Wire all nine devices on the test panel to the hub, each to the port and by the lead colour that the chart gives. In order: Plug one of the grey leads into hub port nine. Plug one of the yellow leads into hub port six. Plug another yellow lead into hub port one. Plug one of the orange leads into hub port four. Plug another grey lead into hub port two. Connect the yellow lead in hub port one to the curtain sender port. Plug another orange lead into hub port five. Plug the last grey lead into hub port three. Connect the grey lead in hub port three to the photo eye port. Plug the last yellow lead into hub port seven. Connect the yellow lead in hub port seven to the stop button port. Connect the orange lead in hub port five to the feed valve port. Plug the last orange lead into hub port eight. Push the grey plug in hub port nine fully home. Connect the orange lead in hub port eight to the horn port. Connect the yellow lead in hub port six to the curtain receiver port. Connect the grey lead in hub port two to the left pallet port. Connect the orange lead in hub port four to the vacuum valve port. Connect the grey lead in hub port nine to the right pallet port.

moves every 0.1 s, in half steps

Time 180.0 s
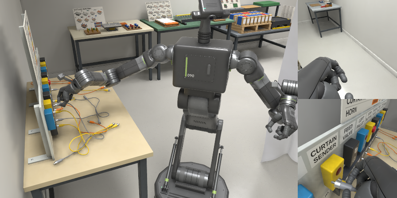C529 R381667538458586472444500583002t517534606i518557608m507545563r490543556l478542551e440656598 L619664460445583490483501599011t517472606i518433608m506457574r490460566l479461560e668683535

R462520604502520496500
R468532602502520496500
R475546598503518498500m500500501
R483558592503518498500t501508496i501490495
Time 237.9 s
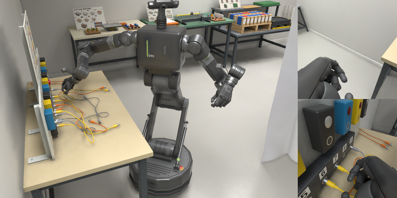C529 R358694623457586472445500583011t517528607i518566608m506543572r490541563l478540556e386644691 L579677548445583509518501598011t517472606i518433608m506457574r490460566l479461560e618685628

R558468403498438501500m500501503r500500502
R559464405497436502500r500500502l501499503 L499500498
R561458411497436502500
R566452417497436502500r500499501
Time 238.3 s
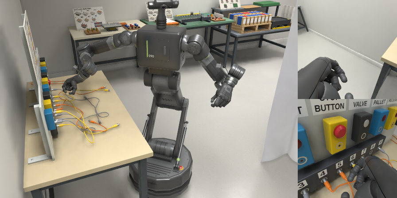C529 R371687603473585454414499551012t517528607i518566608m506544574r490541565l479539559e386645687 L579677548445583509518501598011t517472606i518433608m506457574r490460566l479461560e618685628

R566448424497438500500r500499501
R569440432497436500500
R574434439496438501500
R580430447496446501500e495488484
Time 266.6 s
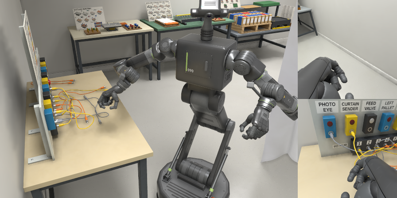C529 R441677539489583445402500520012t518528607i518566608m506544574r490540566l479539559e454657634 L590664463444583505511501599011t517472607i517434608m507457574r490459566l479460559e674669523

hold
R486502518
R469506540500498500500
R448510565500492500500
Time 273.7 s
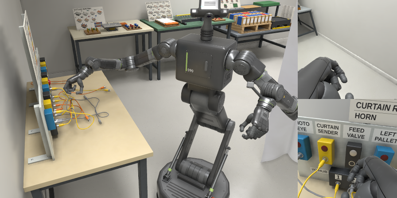C529 R390672573501582443405484475012t518528607i518566608m506544574r490540566l479539559e467662658 L590664463444583505511501599011t517472607i517434608m507457574r490459566l479460559e674669523

R524534557508492484500e536572464
R529540553508490484500e535564462
R530538545505488486500e531552465
R530534535503488488500e526540471
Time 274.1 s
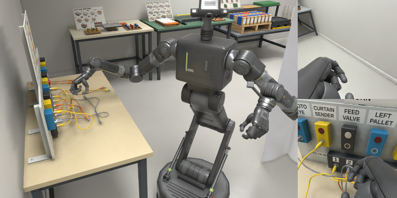C529 R396680585513583446405495468012t518528607i518566608m506544574r490540566l479539559e475676651 L590664463444583505511501599011t517472607i517434608m507457574r490459566l479460559e674669523

R527528527503490490500e521530477
R521520519502492493500e515520484
R513512511e509512491
R504504502500498497500
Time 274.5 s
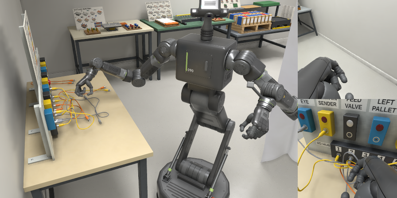C529 R401684590520583448407499463012t518528607i518566608m506544574r490540566l479539559e478681648 L590664463444583505511501599011t517472607i517434608m507457574r490459566l479460559e674669523

hold
hold
hold
R500522500500498500500
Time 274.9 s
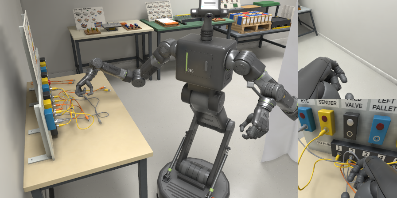C529 R401685590521583448407500463012t518528607i518566608m506544574r490540566l479539559e478681648 L590664463444583505511501599011t517472607i517434608m507457574r490459566l479460559e674669523

R500548500500492500500
R501580502500476500500
R498596501500460500500
R477592492500454500500
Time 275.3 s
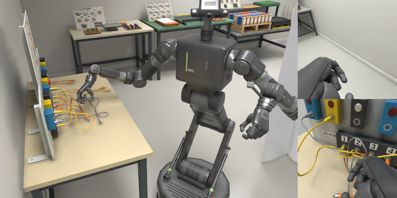C529 R402697590527583451412500452012t518528607i518566608m506544574r490540566l479539559e479682647 L590664463444583505511501599011t517472607i517434608m507457574r490459566l479460559e674669523

R456576480501458502500
R462558478501472502500
R485548483501486502500
R501530492
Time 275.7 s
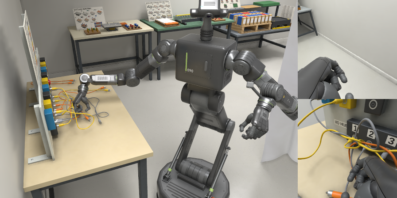C529 R396713587539583459428500431012t518528607i518566608m506544574r490540566l479539559e469676639 L590664463444583505511501599011t517472607i517434608m507457574r490459566l479460559e674669523

hold
hold
hold
hold
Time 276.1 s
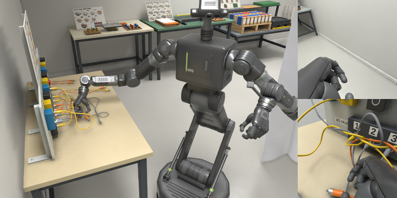C529 R396715587539583460428500431012t518528607i518566608m506544574r490540566l479539559e469677638 L590664463444583505511501599011t517472607i517434608m507457574r490459566l479460559e674669523

hold
R505508494502506499500
R513516491502512499500
R519524489500514500500
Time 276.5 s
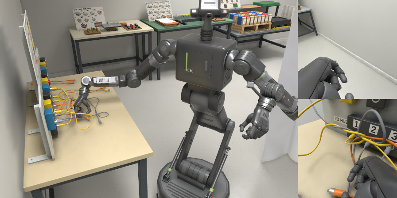C529 R397716586538583459425501434012t518528607i518566608m506544574r490540566l479539559e471679639 L590664463444583505511501599011t517472607i517434608m507457574r490459566l479460559e674669523

R516526491500512500500
R511526492500510500500
R505524494
R502520496
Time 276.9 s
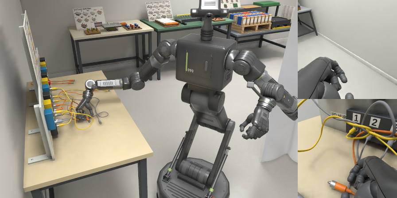C529 R400722584534583456421500439012t518528607i518566608m506544574r490540566l479539559e476683639 L590664463444583505511501599011t517472607i517434608m507457574r490459566l479460559e674669523

R500514500
R500508500
Ri499500500
Rm500499500
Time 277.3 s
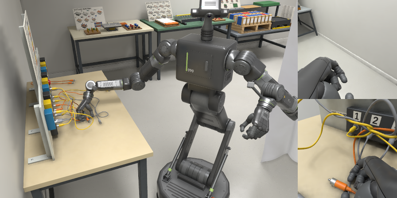C529 R400723584534583456421500439012t518528607i518566608m506544574r490540566l479539559e476683639 L590664463444583505511501599011t517472607i517434608m507457574r490459566l479460559e674669523

Rt500503499i500497500
Rt500505499i501495500
Rt500505500
Ri500495500
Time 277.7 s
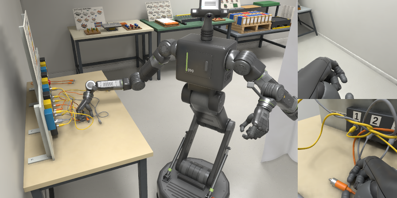C529 R400723584533583456421500439007t518532606i518564608m506543574r490540566l479539559e476683639 L590664463444583505511501599011t517472607i517434608m507457574r490459566l479460559e674669523

Ri499500500m500501500
Rt500502500
Rt500502500
Rt500503500
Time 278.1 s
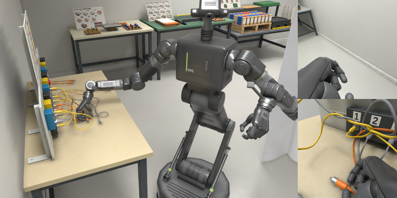C529 R400723584533583456421500439005t518534607i518564608m506544574r490540566l479539559e476683639 L590664463444583505511501599011t517472607i517434608m507457574r490459566l479460559e674669523

hold
hold
Rt500501498i501496498m500500499
Rm500500498r500501498l500501499
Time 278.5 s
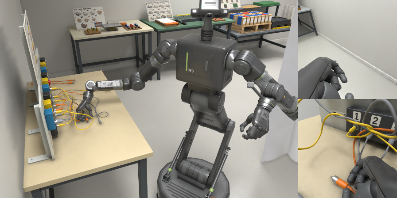C529 R400723584533583456421500439003t518536606i518564608m506544574r490540566l479539559e476683639 L590664463444583505511501599011t517472607i517434608m507457574r490459566l479460559e674669523

Ri501495498m500500497l500501498
Rt500502499r500500497
Ri500496499m500500498r500500497l500500498
Rt501504498i501496499m500500498
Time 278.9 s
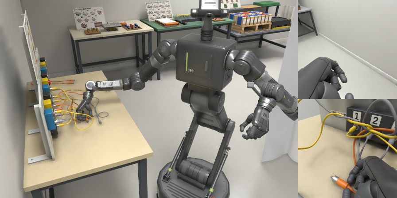C529 R400723584533583456421500439002t517535606i518561607m506544571r490541563l478540557e476683639 L590664463444583505511501599011t517472607i517434608m507457574r490459566l479460559e674669523

Rt501505497i501495498m500500498l501500498
Rt501506497i501494498m500500498r500500498
Rt501507497
R503490500i501493497r500501498
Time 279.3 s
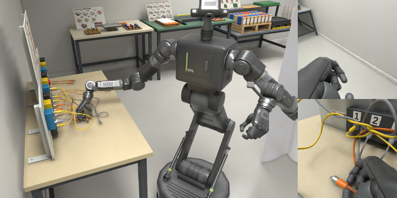C529 R399723584534583456421500439002t518535606i518561607m506544568r490541561l479540555e476683639 L590664463444583505511501599011t517472607i517434608m507457574r490459566l479460559e674669523

R501468502500502497500t501508496i501492496m500500499l500501499
R500438500500514500500t501509496i502491496
R500414497501528502500
R502414493503542500500t501510494i502490495m500500499r500500498l500500499e531516515
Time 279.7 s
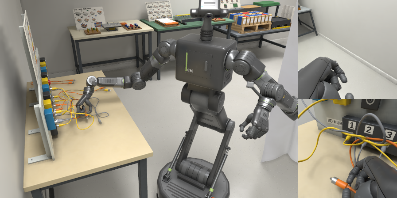C529 R400714585531583454417500444002t518535606i519560607m506544568r490542560l479541554e479684643 L590664463444583505511501599011t517472607i517434608m507457574r490459566l479460559e674669522

R500422490503552500500t501512494i501490495m500500498
R501436487503556500500
R498440487503556500500t501513493i502489494l500500499
R497442485503556500500
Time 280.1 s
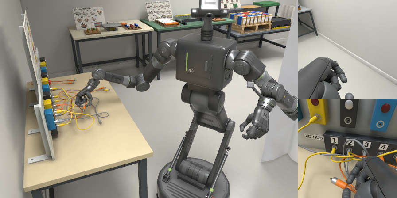C529 R399698582509585448401500483001t518536606i518560608m506544566r490542559l478541553e484688642 L590664463444583505511501599011t517472607i517434608m507457574r490459566l479460559e674669523

R495442484503556500500t502514492i503487493m500501499r500501499
R497444482504556499500
R494442482504556499500t501515491i502486492m500500499r500501498l500501499
R491442481504556499500t501516490i500485491m500500499
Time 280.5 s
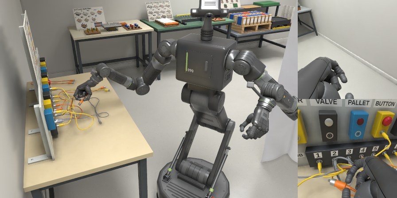C529 R398686579488586451403500523002t518536607i521560608m506545565r490542558l478541553e483689633 L590664463444583505511501599011t517472607i517434608m507457574r490459566l479460559e674669523

R491444481504558499500
R487446479503558498500t502517489m500500499l501500499
R484450475503556498500
R476460473505556496500
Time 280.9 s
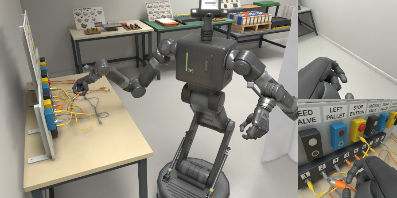C529 R395674576470587461420500560001t517536607i520560608m506545564r490543557l478542551e475685617 L590664463444583505511501599011t517472607i517434608m507457574r490459566l479460559e674669523

R466476470505556496500
R456498470503558498500
R451520474503556498500
R444538474503550498500
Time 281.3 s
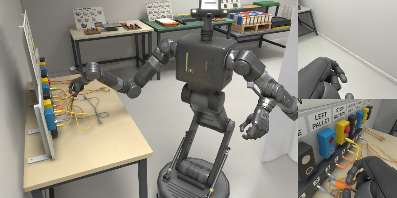C529 R386673571460589477451500587001t517536607i521560608m506545564r490543557l479542551e469676600 L590664463444583505511501599011t517472607i517434608m507457574r490459566l479460559e674669523

R431548473502542499500
R435540476500526500500
R447524482500512500500
R469510491
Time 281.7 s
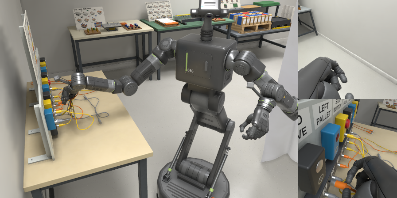C529 R374681566457589487470499595001t517536607i521560608m506545564r490543557l479542551e464665589 L590664463444583505511501599011t517472607i517434608m507457574r490459566l479460559e674669523

hold
hold
hold
hold
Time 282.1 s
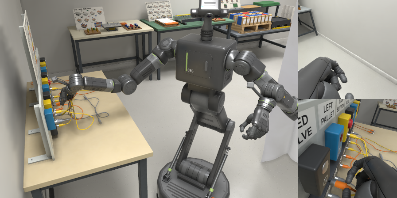C529 R372682565457589487470499595001t517536607i521560608m506545564r490543557l479542551e464664588 L590664463444583505511501599011t517472607i517434608m507457574r490459566l479460559e674669523

R498500501
R498500504
hold
R500498503
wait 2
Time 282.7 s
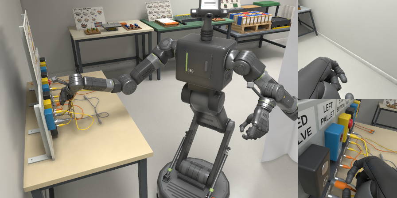C529 R372682566457589487470499595001t517536607i521560608m506545564r490543557l479542551e463664588 L590664463444583505511501599011t517472607i517434608m507457574r490459566l479460559e674669523

hold
hold
hold
hold
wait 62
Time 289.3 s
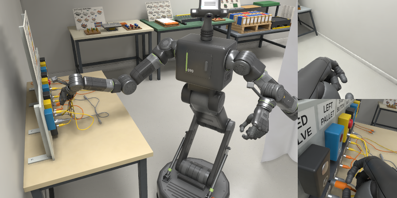C529 R372682566457589487470499595001t517536607i521560608m506545564r490543557l479542551e463664588 L590664463444583505511501599011t517472607i517434608m507457574r490459566l479460559e674669523

hold
hold
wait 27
R503498500498498504500
R507498502496496508500
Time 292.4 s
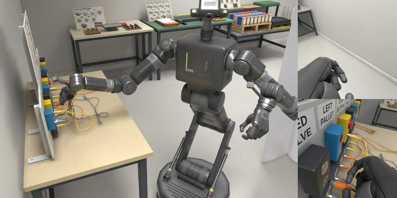C529 R372682566455588486469499595001t517536607i521560608m506545564r490543557l479542551e464665589 L590664463444583505511501599011t517472607i517434608m507457574r490459566l479460559e674669523

R508500504495492514500
R507498502494488519500
R506498501492486523500
R506498501490486524500e522542541
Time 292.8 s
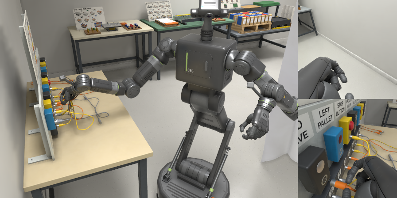C529 R373681566445580478461499592001t517536607i521560608m506545564r490543557l479542551e468673594 L590664463444583505511501599011t517472607i517434608m507457574r490459566l479460559e674669523

R504498502491488521500
R501496502493490518500
R500498500494494512500
R500498500496496508500
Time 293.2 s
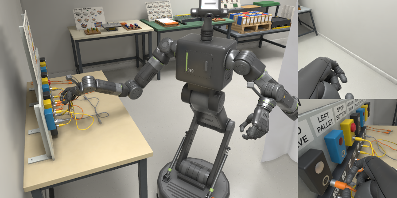C529 R373680566438573470456499590001t517536607i521560608m506545564r490543557l479542551e471679600 L590664463444583505511501599011t517472607i517434608m507457574r490459566l479460559e674669523

hold
hold
hold
hold
hold
R500500500
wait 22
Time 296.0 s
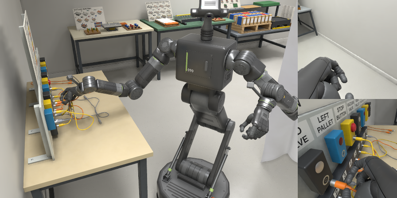C529 R373681565438572470455499590001t517536607i521560608m506545564r490543557l479542551e472679601 L590664463444583505511501599011t517472607i517434608m507457574r490459566l479460559e674669523

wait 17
R497498500
R497498500500502500500
R494498499
R493500498
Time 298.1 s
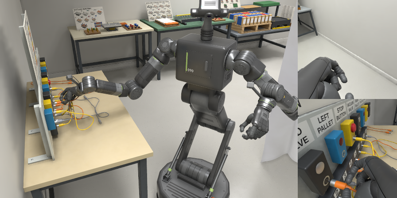C529 R373680565437572470456499590001t517536607i521560608m506545564r490543557l479542551e471679600 L590664463444583505511501599011t517472607i517434608m507457574r490459566l479460559e674669523

R493500498
R493500498
R493498498
R493498498500502500500
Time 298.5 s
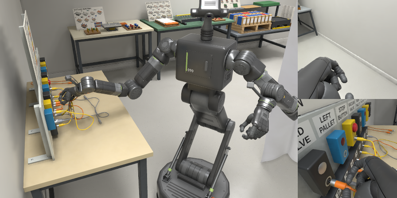C529 R371681565437572470456499590001t517536607i521560608m506545564r490543557l479542551e471678600 L590664463444583505511501599011t517472607i517434608m507457574r490459566l479460559e674669523

R493500498500504500500
R492500496500504500500
R491500494500504500500
R489500495500506500500
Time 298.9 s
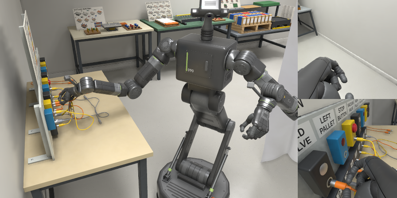C529 R371680564436572472459499591001t517536607i520560608m506545564r490543557l479542551e470677598 L590664463444583505511501599011t517472607i517434608m507457574r490459566l479460559e674669523

R489500495500506500500
R489500495500504500500
R489502495500504500500
R486500495
